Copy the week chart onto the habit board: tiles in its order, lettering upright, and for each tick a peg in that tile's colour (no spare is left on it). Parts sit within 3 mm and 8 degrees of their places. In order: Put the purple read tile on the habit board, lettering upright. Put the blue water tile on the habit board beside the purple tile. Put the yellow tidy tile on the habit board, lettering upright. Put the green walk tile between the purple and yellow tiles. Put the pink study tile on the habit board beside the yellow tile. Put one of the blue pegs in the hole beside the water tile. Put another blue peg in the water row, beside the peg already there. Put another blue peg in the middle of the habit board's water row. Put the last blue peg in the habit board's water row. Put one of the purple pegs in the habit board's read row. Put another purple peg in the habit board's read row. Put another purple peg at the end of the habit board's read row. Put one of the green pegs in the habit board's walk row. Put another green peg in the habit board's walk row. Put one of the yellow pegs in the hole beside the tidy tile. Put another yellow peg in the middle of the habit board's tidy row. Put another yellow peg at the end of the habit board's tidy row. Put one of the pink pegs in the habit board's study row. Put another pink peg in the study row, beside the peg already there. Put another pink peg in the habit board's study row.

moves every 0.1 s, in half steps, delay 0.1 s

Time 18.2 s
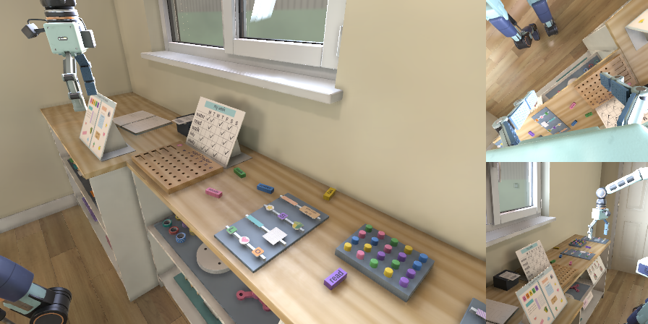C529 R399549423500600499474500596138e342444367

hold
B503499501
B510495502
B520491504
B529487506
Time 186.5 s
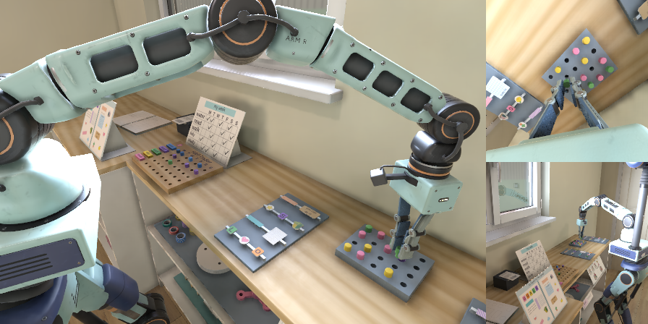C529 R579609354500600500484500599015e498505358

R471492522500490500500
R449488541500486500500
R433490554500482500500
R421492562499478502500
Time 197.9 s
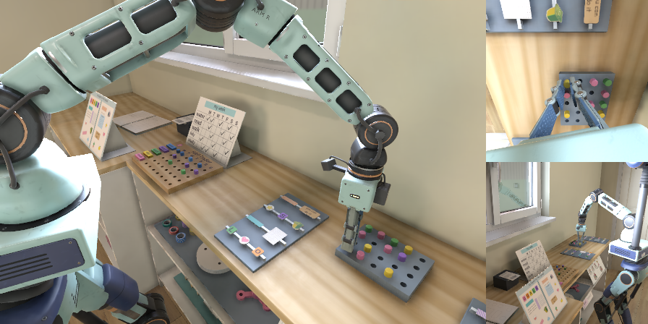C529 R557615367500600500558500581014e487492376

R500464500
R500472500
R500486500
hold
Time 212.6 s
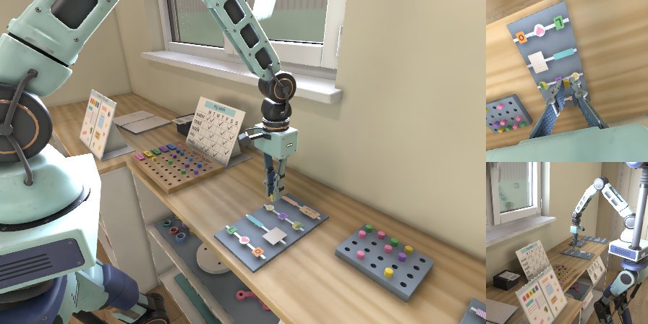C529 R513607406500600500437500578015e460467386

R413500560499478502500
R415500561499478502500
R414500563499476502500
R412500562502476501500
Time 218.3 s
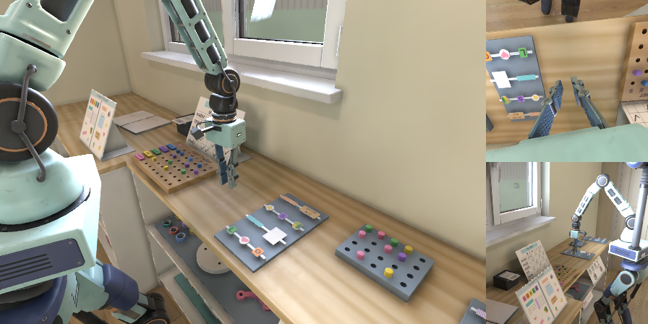C529 R491607416500600500427500569024e452463388

R583500433498526499500
R583500433498524499500
R583498433501524498500e537512479
R584500432501526498500e537516479
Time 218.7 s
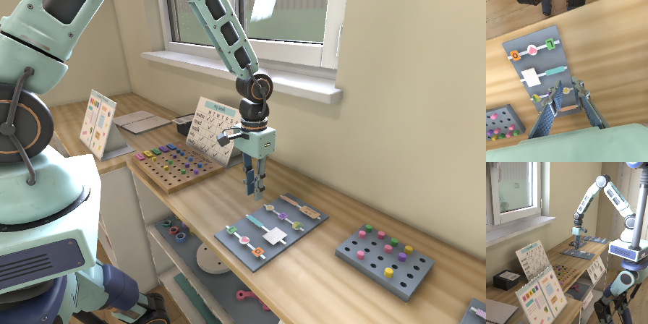C529 R509607401500600500442500581024e461465382

R583500433498526499500
R583500433498524499500
R583498433501524498500
R581500433501526498500
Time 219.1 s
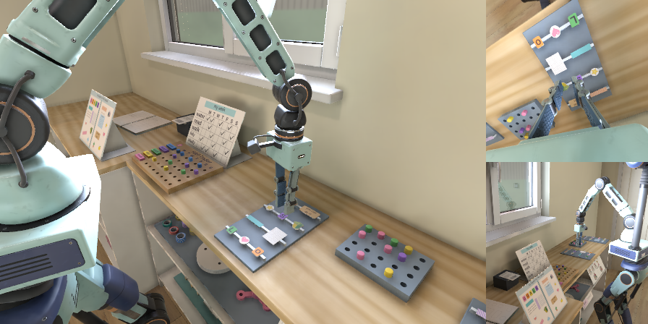C529 R527607386500600500458500591024e470470377

R584500432500526500500
R584500432500526500500
R584500432501526498500
R581500433499524497500
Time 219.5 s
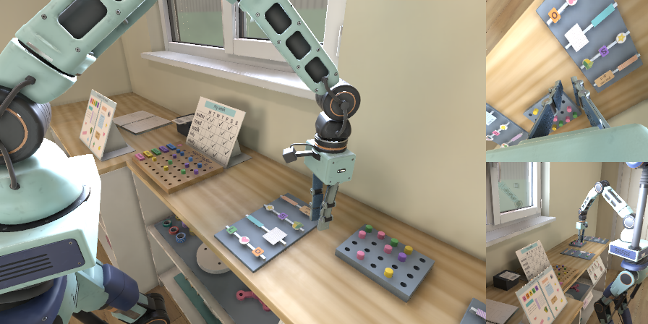C529 R546607371500600500477500597024e480478370

R581500433499524497500
R583500433501526498500
R583500433500526500500
R577502437500524500500
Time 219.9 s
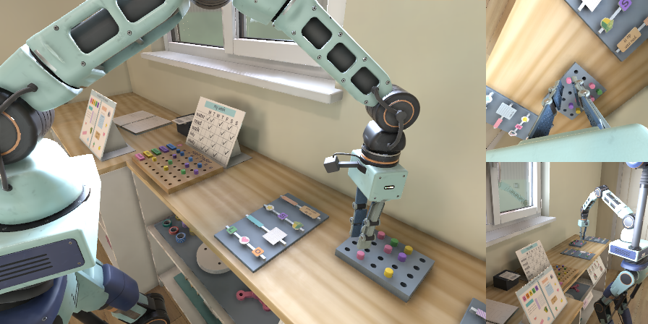C529 R564606356499600500496500600024e490489363

R558512451501520498500
R538524468499518497500
R520526485499512497500
R508520497
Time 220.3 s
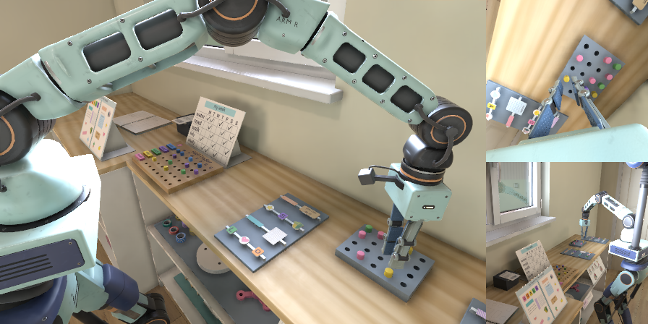C529 R573610349499600500509500600024e496500359

R500510500
hold
R500500500
hold
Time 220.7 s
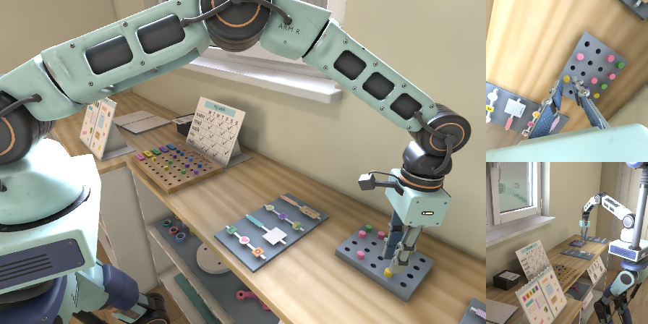C529 R573612348500600500510500600024e496500359

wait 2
R500514500
R501528498
R501530498
R498522499
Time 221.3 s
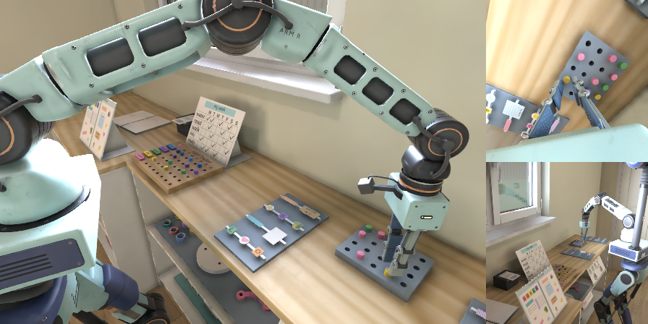C529 R573616348500600500510500600024e497503358

R499518502
R499518502
R500512500
hold
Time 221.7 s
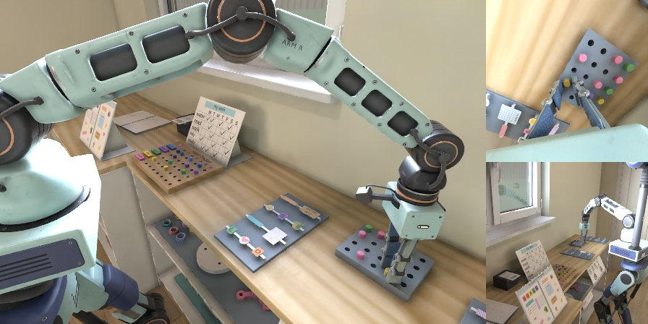C529 R573620348500600500510500600024e497505358

R500500500500500500490
R500500500500500500485
hold
R500500500
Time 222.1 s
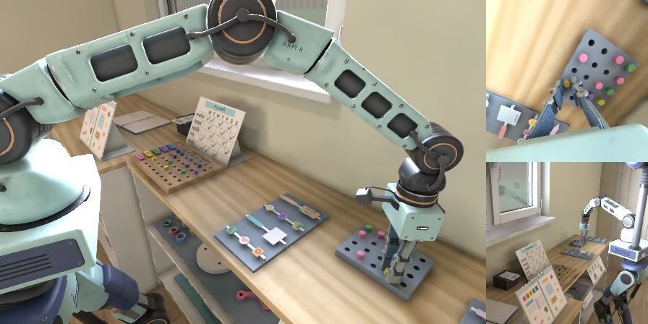C529 R573620348500600500510500600015e497505358

hold
hold
R500498500
R500490500
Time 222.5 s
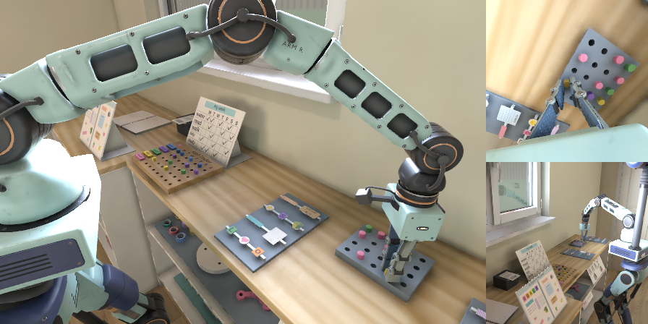C529 R573620348500600500510500600015e497505358

R500478500
R500466500
R500460500
R500464500
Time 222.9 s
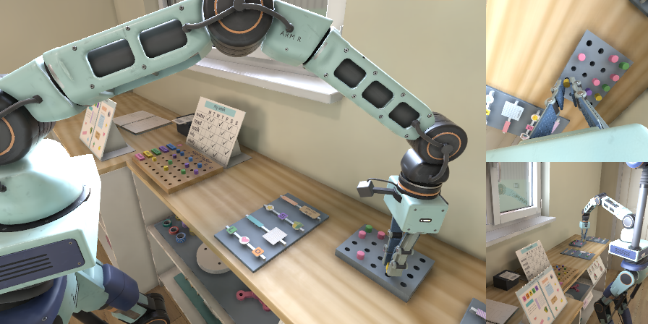C529 R573613348500600500510500600015e496501358

R500472500
R500486500
R500496500
hold
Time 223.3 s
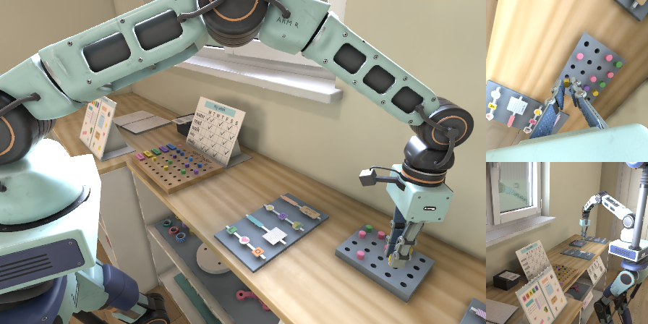C529 R573609348500600500510500600015e495499358

hold
R487496510500494500500
R470494524500488500500e483470523
R447490542500482500500
R428490556500476500500
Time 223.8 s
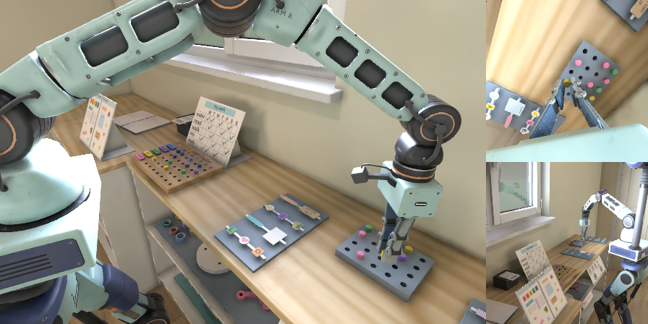C529 R566608353500600500501500600015e492492362

R419492561499474502500
R416496564499472502500
R415498566499470502500
R414498568499472502500
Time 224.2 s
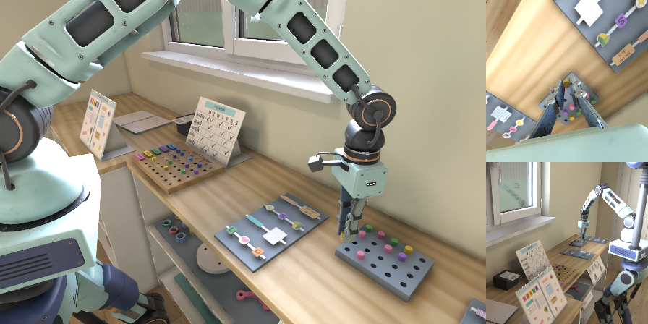C529 R548607367501600500480500598015e481479369

R414500568499472502500
R415500566499470502500
R413500565499470502500
R413500565499472502500
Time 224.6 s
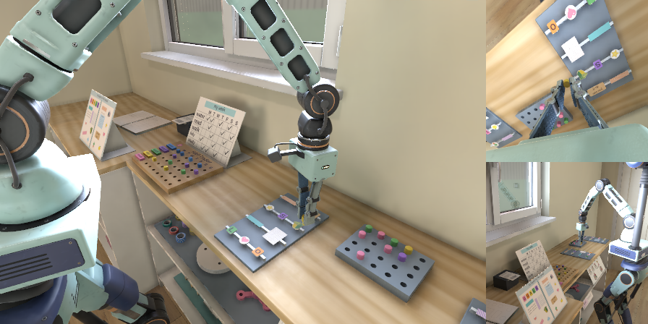C529 R529607382501600499459501591015e471470375

R414500568501472503500
R415500566501472503500
R413500565500472500500
R415500566500470500500
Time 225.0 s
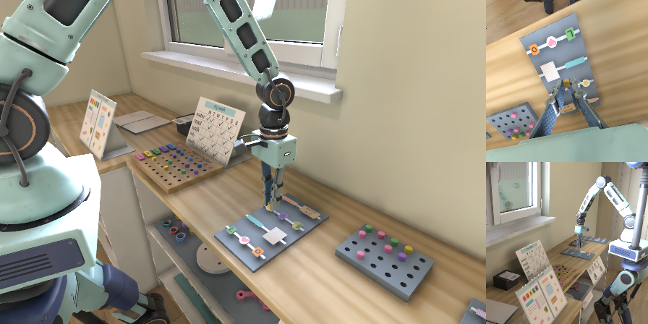C529 R510607397501600500440501580015e462465380

R415500566499470502500
R415500566499472502500
R414498568502472501500
R413500565502470501500
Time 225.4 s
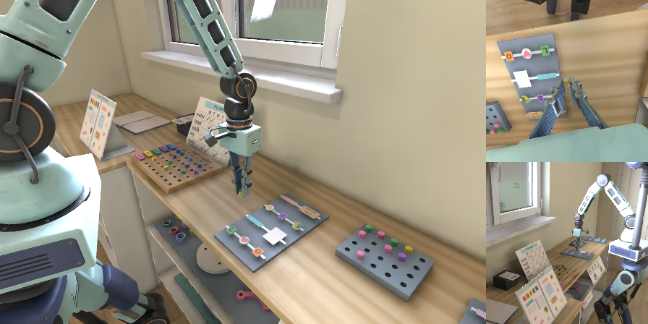C529 R491607412501600500424501564015e452462386

R413500565499470502500e452496531
R415500566499472502500e451498533
R412500567501472503500
R412500567502472501500
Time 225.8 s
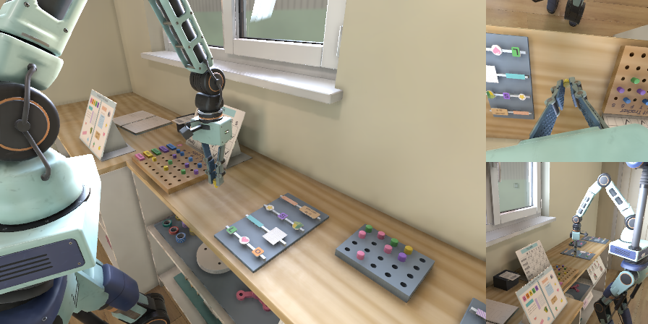C529 R472607426500600500411500546015e442461393

R415500566500470500500
R416500564500472500500
R416500564502472501500
R419502561502472501500
